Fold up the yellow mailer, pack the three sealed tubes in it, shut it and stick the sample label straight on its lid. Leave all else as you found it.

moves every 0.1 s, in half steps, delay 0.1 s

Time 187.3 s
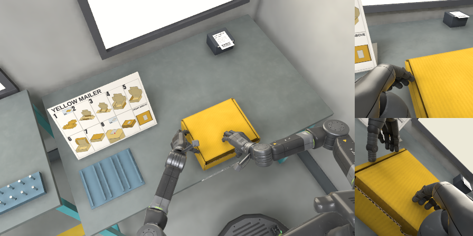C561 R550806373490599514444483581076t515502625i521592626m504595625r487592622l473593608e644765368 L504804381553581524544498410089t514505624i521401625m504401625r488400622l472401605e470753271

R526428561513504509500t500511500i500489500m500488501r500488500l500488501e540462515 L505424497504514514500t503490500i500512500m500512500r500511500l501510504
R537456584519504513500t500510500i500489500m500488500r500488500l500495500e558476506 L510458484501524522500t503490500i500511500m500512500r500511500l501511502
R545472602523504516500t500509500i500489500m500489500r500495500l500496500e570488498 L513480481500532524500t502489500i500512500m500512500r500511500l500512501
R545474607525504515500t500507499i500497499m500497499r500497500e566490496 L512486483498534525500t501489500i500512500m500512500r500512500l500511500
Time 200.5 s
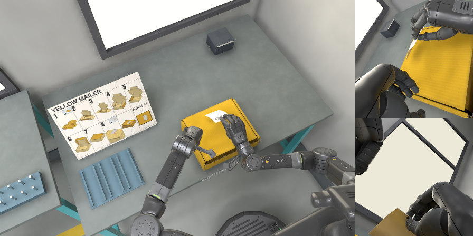C561 R541784395461537584484407534000t515541623i521552625m504551625r488550621l472549610e642794347 L510787369500600499465500407029t515475624i521431625m504431625r488430622l472428609e468738275

hold
hold
hold
hold
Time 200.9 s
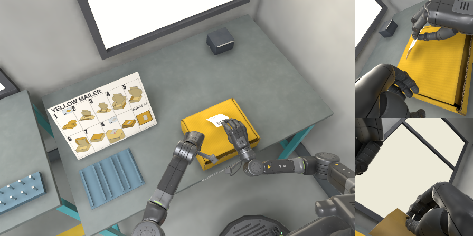C561 R541784394461537584484407534000t515541623i521552625m504551625r488550621l472549610e643794346 L510788367501600499464499407029t515475624i521431625m504431625r488430622l472428609e468738273

hold
hold
hold
hold
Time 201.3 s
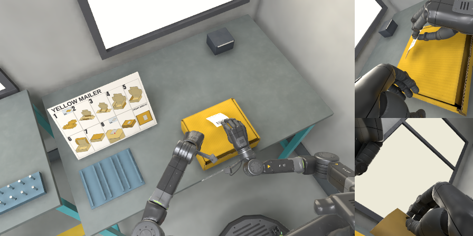C561 R541784393461537584484407534000t515541623i521552625m504551625r488550621l472549610e643794346 L510787367501600499464499407029t515475624i521431625m504431625r488430622l472428609e468738273

R502510499t501512496m500493496 L507506534498506501500
R503522496 L514512568495510503500
R503532496 L518516591493514503500
R503530496 L520514595494514505500
